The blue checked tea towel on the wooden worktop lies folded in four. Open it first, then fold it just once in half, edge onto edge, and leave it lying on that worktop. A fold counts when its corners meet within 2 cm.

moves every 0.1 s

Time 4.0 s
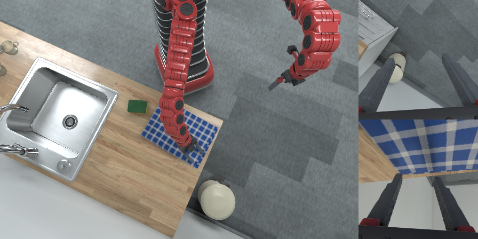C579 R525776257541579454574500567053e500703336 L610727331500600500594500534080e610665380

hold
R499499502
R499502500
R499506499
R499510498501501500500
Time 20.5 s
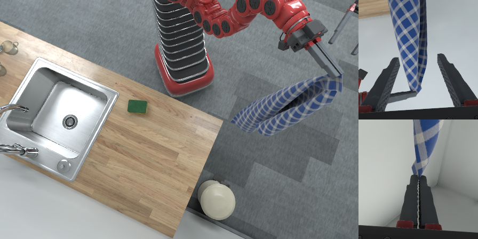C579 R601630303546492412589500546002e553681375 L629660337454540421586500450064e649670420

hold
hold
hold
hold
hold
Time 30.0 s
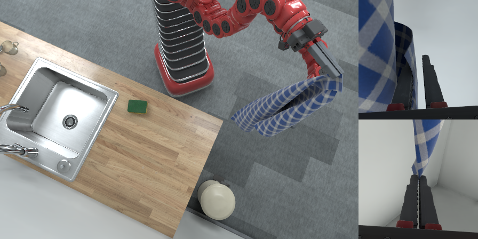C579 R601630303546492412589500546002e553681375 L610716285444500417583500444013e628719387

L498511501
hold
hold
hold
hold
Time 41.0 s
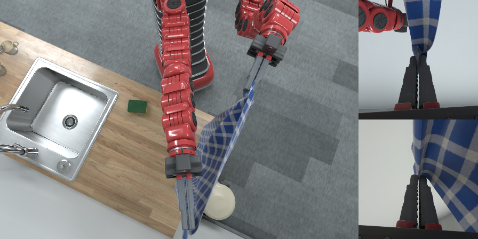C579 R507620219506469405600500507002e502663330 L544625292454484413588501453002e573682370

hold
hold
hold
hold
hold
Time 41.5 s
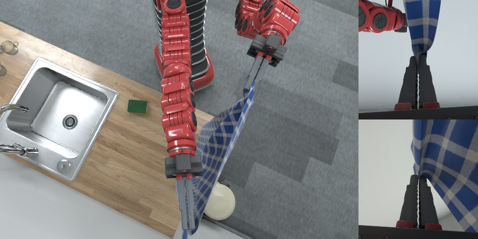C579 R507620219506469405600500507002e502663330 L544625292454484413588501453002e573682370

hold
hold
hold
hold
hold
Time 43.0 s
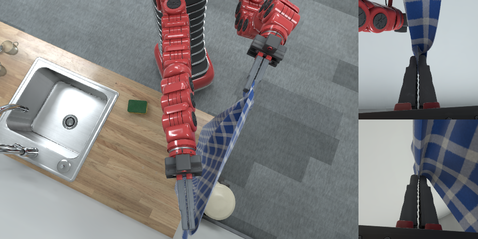C579 R507620219506469405600500507002e502663330 L544625292454484413588501453002e573682370

hold
hold
hold
hold
hold
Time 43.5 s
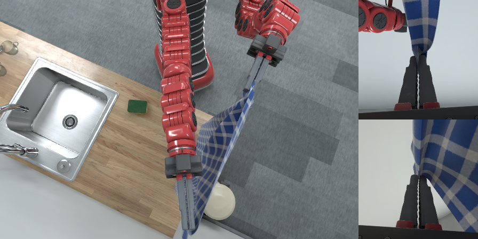C579 R507620219506469405600500507002e502663330 L544625292454484413588501453002e573682370

hold
hold
hold
hold
hold
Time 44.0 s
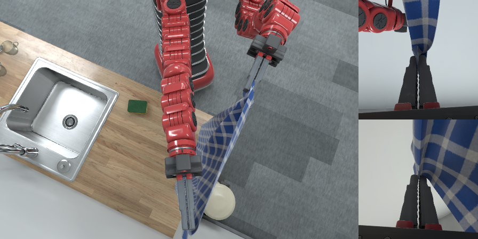C579 R507620219506469405600500507002e502663330 L544625292454484413588501453002e573682370

R498499501 L502499504499500500500
R493504503502501499500 L496504507499502499500
R486510506503500500500 L490510510500505499500
R478517511504500500500 L481518513502508498500
R471525513506499500500 L475523516503511497500
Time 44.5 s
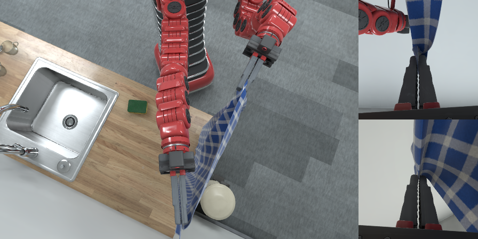C579 R504623221507472404600500507002e500668330 L540628294450485415586500450002e572684371

R464529517506499500500 L467530519504514496500
R460534519507498500500 L463535522505516495500
R459537521508497501500 L460538524505517495500
R458537522508497501500 L459538524505517494500
R458538522508497501500 L458539524506518494500
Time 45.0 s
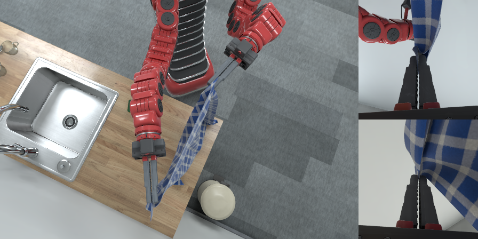C579 R485640230510483402599500510002e483685333 L522644303430495428572499430002e567691373

R459539522509497501500 L459539524506518494500
R459539522509497501500 L460540524505518494500
R460539523509497502500 L459541524504518495500
R459539523508497502500 L459542524503518495500
R459539523509497502500 L459542524503517495500
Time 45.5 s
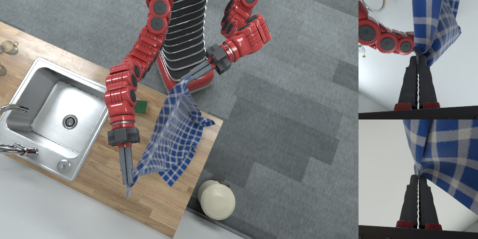C579 R467657239514495401599500514002e462696340 L504662312415506448552500414002e562699374

R459540522509497501500 L459542524502516494500
R460539523509497501500 L459541524502516494500
R461540523509497502500 L459542523502516494500
R461540523509497502500 L460542523502517494500
R461540523509497502500 L461542522502516494500
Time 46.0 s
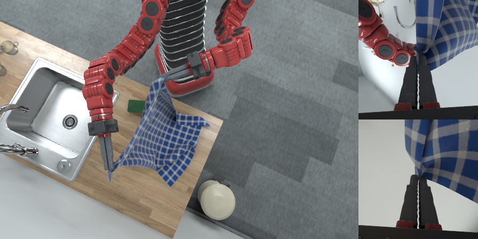C579 R448675248517509402599500517002e444704349 L486681321405515471529499404002e554706376

R460540523509498501500 L462541522501516495500
R460540523508498501500 L462542522502516495500
R460541522508498501500 L462542522501516495500
R462542521509497502500 L463543522501515494500
R462542521509498502500 L464544522501514495500
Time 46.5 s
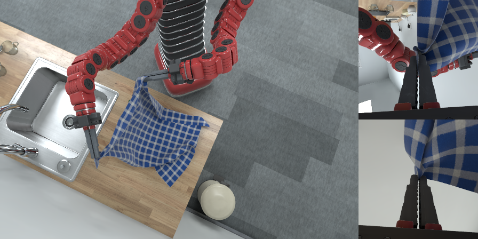C579 R432692256520520404598500520002e431711359 L470698329403521492508499400002e549711374

R463541521509498502500 L465545521501512496500
R464542521508498502500 L467545520501510497500
R465543520508498502500 L467546519500509498500
R466544520508498502500 L468547518499508498500
R467544519508498502500 L468549518499508498500
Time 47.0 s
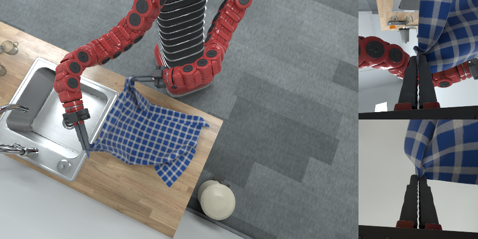C579 R416711265522532408597500523002e421715366 L455719338404525508492500400002e543717374

R467543519508498502500 L469548517499507498500
R467545519508499502500 L469547518500507498500
R467544519508500502500 L469547519500507498500
R466544520509504502500 L469546517
R464543520510509502500 L467546518
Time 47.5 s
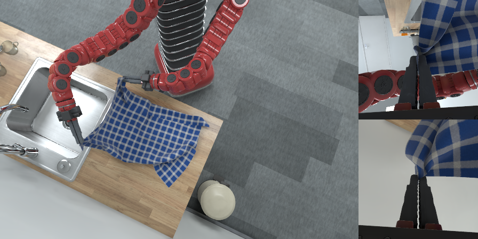C579 R400733273520544413597499522002e415718370 L439743346406527519481501402002e536721372

R463542520511513502500 L466545518499500499500
R463541521511515502500 L466543519499500498500
R464540520511516501500 L466540519499499497500
R464540520511516501500 L467535517499498497500
R468537518511515500500 L470531517499497496500
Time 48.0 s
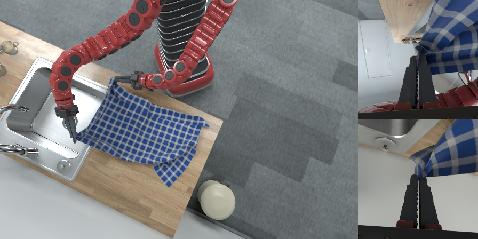C579 R383752281501559419600499501002e415722374 L424761353406530519481501402002e523726375

R472532516510513500500 L475525514498497496500
R479524513508511501500 L481517511499497496500
R485517510506508501500 L486512509499498497500
R492510506 L492506505
R496503503502502500500 L497502504
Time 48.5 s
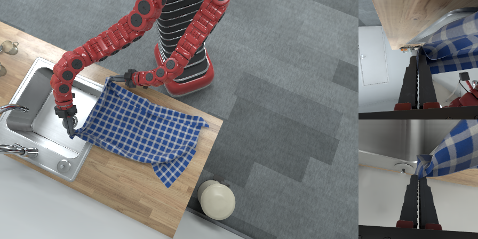C579 R376762286491566426599500488002e417722372 L417768356407534515484500401002e515727378

hold
hold
hold
hold
hold
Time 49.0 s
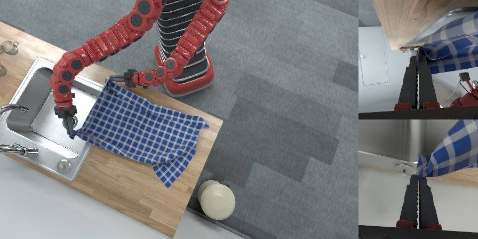C579 R375762286491567426599500488002e417722372 L416768356407534515484500401002e515727379

R501498502
R502497502
R503497502
hold
hold
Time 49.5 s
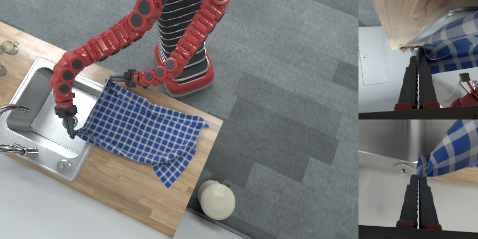C579 R376762286491567426599500488002e417722372 L416768357407534515484500401002e515727379

hold
hold
hold
R503496500499500500500 L503496502503499499500
R505493499498499500500 L506493501506497498500
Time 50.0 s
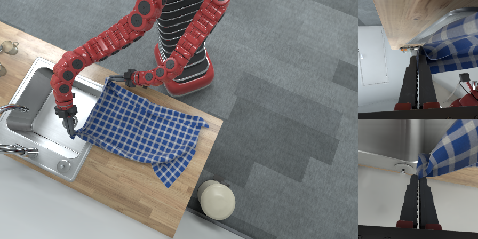C579 R376762286491567426599500488002e417722372 L416768357407534515485501401002e515727379

R508489498497497500500 L509490500510496496500
R510487497497496500500 L512487499513495495500
R513484495496495500500 L514485498516494494500
R514483494496494500500 L516484499519493493500
R516481494495494499500 L517483499520492493500
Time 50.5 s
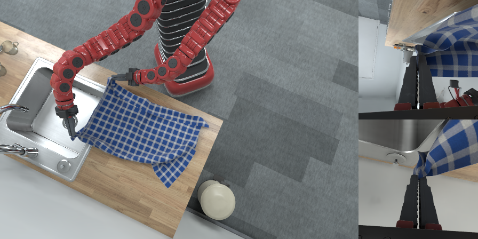C579 R381756283496563422600499494002e417722373 L422763356409538514495525403002e519716374

R516481494495494499500 L517483498521491493500
R516481494495494499500 L517484498520491492500
R516482493495493500500 L517483498520492492500
R515481494495493500500 L516483498520492492500
R515481494495494500500 L516482498521492493500
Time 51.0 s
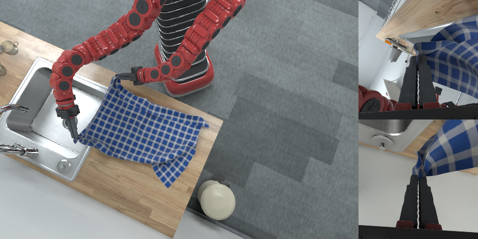C579 R387748280504557418600499504002e416722373 L429756354412544515512553416002e522700371

R515481494495494499500 L516482498521492493500
R516481493495494499500 L516481498520492493500e503474495
R515480494495493500500 L516482500521492493500e506480496
R515480494495493500500 L515482499520492493500e510484497
R516479495495493500500 L516482498521491493500e509486495
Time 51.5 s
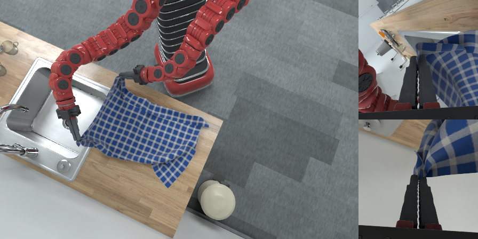C579 R394741276512551415599499513002e415721372 L435749352414549518529573439002e524689370

R516480494495494499500 L515482499520492493500e509486495
R516481495495494500500 L515482499521491493500e509487495
R515480494495494500500 L516481499520492493500e509486494
R516480495495494500500 L517482498520492493500e508487492
R517477493495494499500 L518479497519492494500e510487492
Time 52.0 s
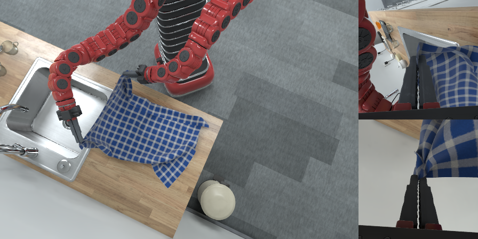C579 R400733273520545413597500522002e415719371 L442742351417552522544584467002e529682368

R523470490494496499500 L523470494513494497500e522489494
R529461487493499499500 L529459490507496500500e536492496
R535454485492501498500 L534451487502498502500e545496496
R537452484492502498500 L536447486501499504500e545500493
R536451484492501498500 L535446486e544504493
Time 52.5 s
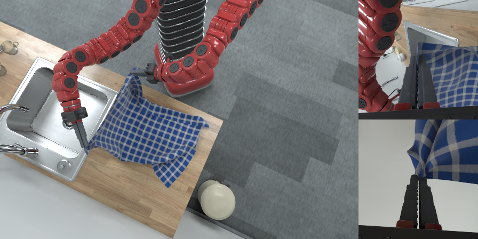C579 R413716267521536409597500523002e419717368 L455724346416550522546586478002e543678367

R534452484492501498500 L534447487500500504500e539507492
R534452483491501498500 L534447484500499504500
R536452483491502498500 L536448484500498505500e531503490
R538453482491502498500 L537450483501496506500
R540454482491502498500 L538451482500494507500
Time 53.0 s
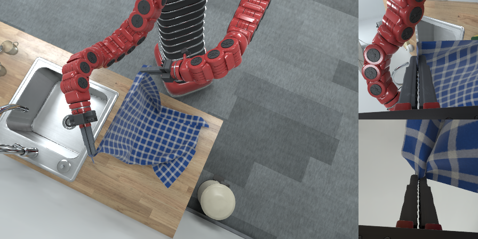C579 R429696259520524405598500521002e427712361 L470702338413545518542588480002e558678365

R541454482491502499500 L539451481501493508500
R541456482491502499500 L539452480501492509500
R541457481491502498500e530485480 L539452480500491509500e521499496
R541458480491502498500e521490487 L539454479500491509500e532494499
R542458481492502498500 L540455479500491509500
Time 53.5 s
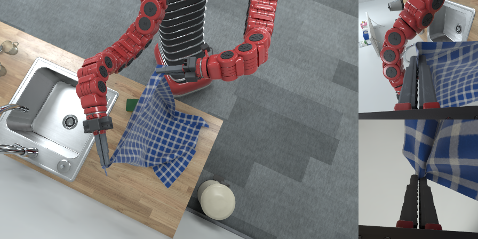C579 R445680251519513403598500519002e439706352 L485684329407536508534593485002e572677364

R542455481491503499500 L541454479500491509500
R543456481491503499500 L541453480500491509500
R543457481491503499500 L541453480500491509500
R542459481491503498500e542480482 L541454479501491509500e524493497
R542459481491503498500e546476484 L540455479501491509500e522492496
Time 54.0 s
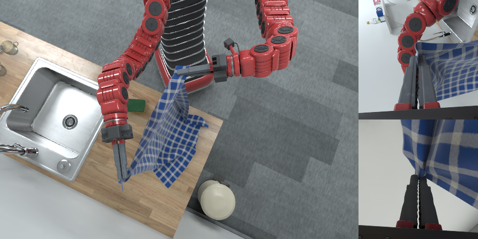C579 R465660240516499401599500516002e456699342 L504662318403523494523597490002e586671364

R541457482491503498500e548475484 L540456479501489509500
R542457482491503499500e550476482 L540456479502488510500
R543457482491504499500e552477481 L540455479503486510500e520491501
R544458481491504500500e555474483 L541456478503486510500
R544458480491504499500e555471484 L541456477504485511500
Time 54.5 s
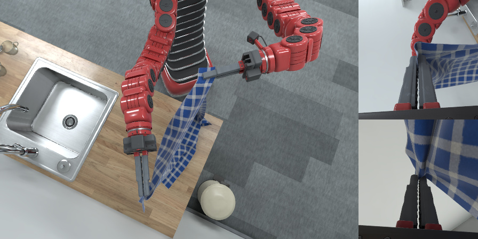C579 R483642231512485402599500512002e476688335 L522643308403510476511599497002e595666364

R544459480491503499500 L542457477504485511500
R544458481491503499500 L542456478504485511500e516488505
R541461482492504499500 L540458479503485510500e512486502
R537464484493504499500 L535462481503487509500e509488503
R531469486494503499500 L531468483503488508500e505490501
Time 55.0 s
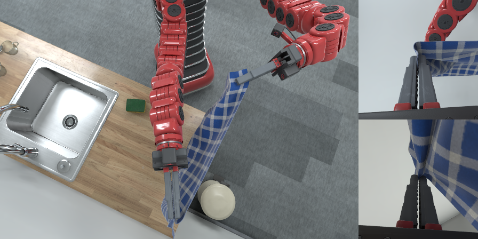C579 R501626222507474404600499508002e497673330 L539626298410498457496600504002e602659366

R525476490495502500500 L525474487502491507500
R519481493496502500500 L517481491501493505500
R510487497 L509488495
hold
L502497502500499500500
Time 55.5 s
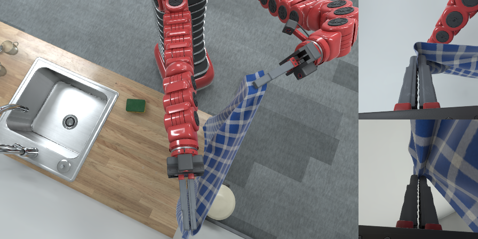C579 R508620219505469405600500506002e503661331 L545620294414494450491599505002e603656367

hold
L500499502
hold
hold
hold
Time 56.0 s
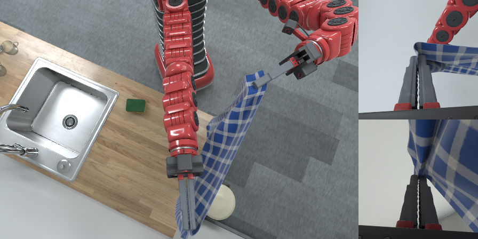C579 R508620219505469405600500506002e503661331 L545620294414495449491599505002e603656367

hold
hold
hold
hold
hold
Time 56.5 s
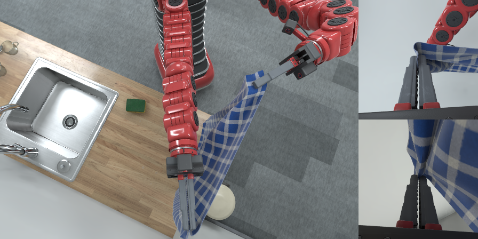C579 R508620219505469405600500506002e503661331 L545620294414495449491599505002e603656367

hold
hold
hold
hold
hold
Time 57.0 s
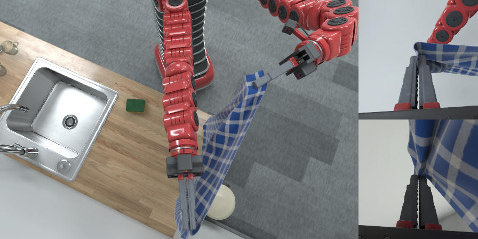C579 R508620219505469405600500506002e503661331 L545620294414495449491599505002e603656367

hold
hold
hold
hold
hold
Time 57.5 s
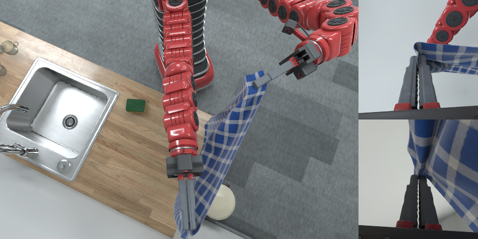C579 R508620219505469405600500506002e503661331 L545620294414495449491599505002e603656367

hold
hold
hold
hold
hold
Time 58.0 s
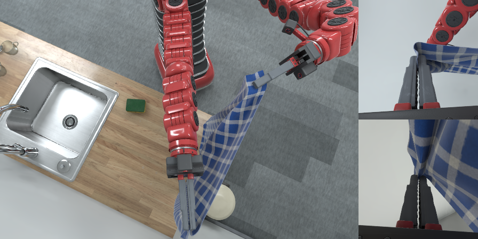C579 R508620219505469405600500506002e503661331 L545620294414495449491599505002e603656367

hold
hold
hold
hold
hold
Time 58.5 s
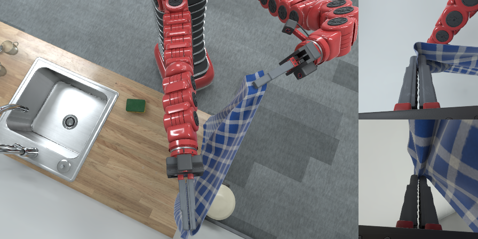C579 R508620219505469405600500506002e503661331 L545620294414495449491599505002e603656367

hold
hold
hold
hold
hold
